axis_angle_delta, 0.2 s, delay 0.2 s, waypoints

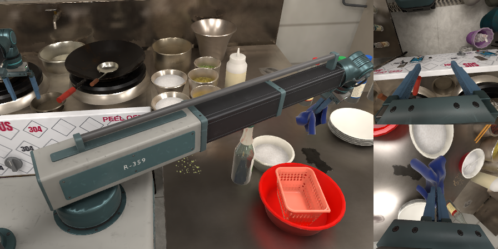R 471 -886 217, 38 10 -92, 81 43 39, 3. L 695 194 199, 0 0 -100, 0 100 0, 80. Camera -369 -336 863, 78 -7 -63, -10 -100 0

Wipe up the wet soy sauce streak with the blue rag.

right position: 4.2 -3.0 0.5; rotation: 0.43 -0.12 -0.89 13.5; gripper: 0.6
left position: 0.0 0.1 0.0; rotation: -0.72 -0.69 -0.04 0.1
